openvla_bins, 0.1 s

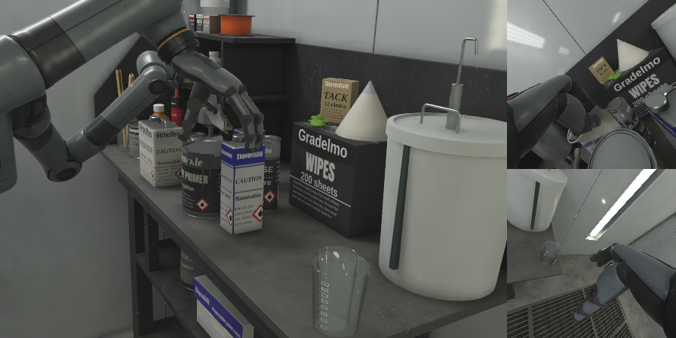R -54 -51 819, -3 95 30, 96 11 -25, 96, tips 17 -13 122, 29 106 123, 6 107 125, -18 107 121. L -98 -180 1477, 43 75 50, -76 60 -25, 1, tips 17 -29 123, 23 -46 124, 6 -46 124, -14 -43 56. Camera 598, 3 -95 -30

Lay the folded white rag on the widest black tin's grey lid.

128 128 128 128 128 128 255 128 128 128 128 128 128 128 128 128 128 128 128 125 131 133 133 131 119 0 128 128 128 128 128 128 128 128 128 128 128 128
